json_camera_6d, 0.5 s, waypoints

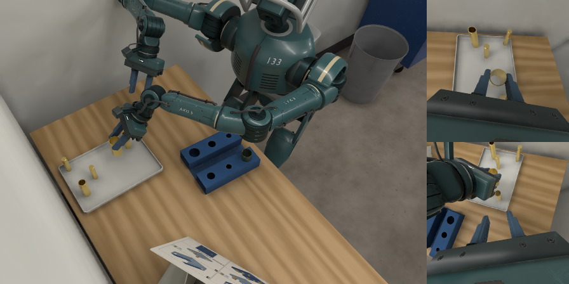R -236 -159 1215, -27 87 42, -90 -38 20, 38. L -308 -2 1200, -65 62 44, -37 -77 52, 33. Base. Camera 1099, 4 -57 -82
{"right": {"position": [-0.236, -0.159, 1.215], "rotation": [-0.333, 0.328, -0.884, -0.904, -0.377, 0.201], "gripper": 0.038}, "left": {"position": [-0.308, -0.002, 1.200], "rotation": [-0.658, -0.177, -0.732, -0.373, -0.768, 0.521], "gripper": 0.033}, "base": [0.000, 0.000, 0.000]}

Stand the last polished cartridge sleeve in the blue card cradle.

{"right": {"position": [-0.233, -0.154, 1.214], "rotation": [-0.335, 0.326, -0.884, -0.904, -0.375, 0.204], "gripper": 0.038}, "left": {"position": [-0.310, -0.002, 1.202], "rotation": [-0.661, -0.176, -0.730, -0.374, -0.765, 0.524], "gripper": 0.025}, "base": [0.000, -0.001, 0.001]}
